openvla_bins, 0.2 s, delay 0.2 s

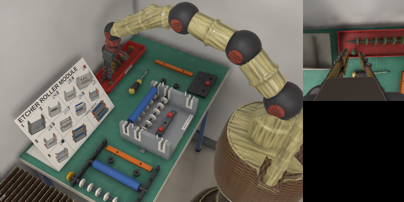R -211 -149 1633, -16 57 80, 48 -67 57, 36. Base. Camera 1232, 0 -65 -76

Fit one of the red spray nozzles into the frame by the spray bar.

134 125 128 127 129 127 70 128 128 128
